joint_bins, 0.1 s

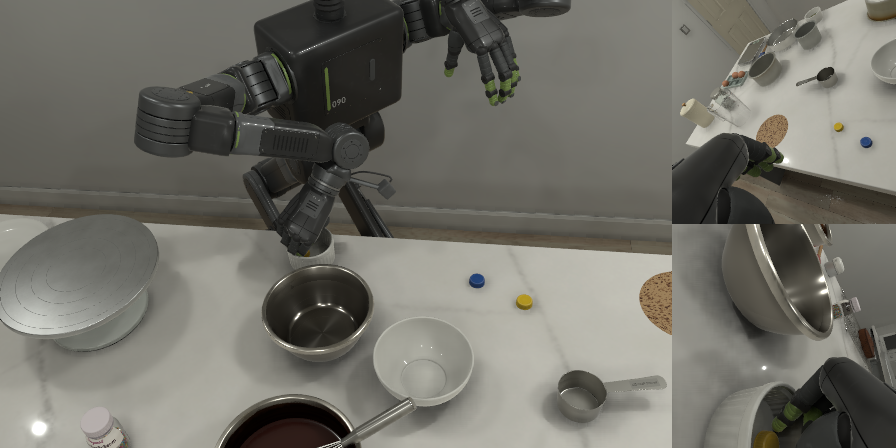R joints 131 45 -129 129 -95 107 -57, 351 -316 26, -32 -25 -91, 54 -84 3, 26, tips 20 7 124, 16 55 127, 5 40 64, -10 38 59, -22 38 54. L joints 118 17 -62 98 78 -114 75, 436 21 282, 0 0 -100, -100 0 0, 96, tips 15 12 123, 21 -106 124, 4 -106 125, -13 -107 122, -28 -104 102. Torso joints 231. Camera 1150 -657 884, -65 35 -68, 55 83 -11

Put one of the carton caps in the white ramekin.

128 128 128 128 128 128 128 75 127 131 128 128 128 128 128 128 128 128 128 128 128 128 128 128 128 128 128 128 128 128 255 128 128 128 128 128 128 128 128 128 128 128 128 128 128 128 128
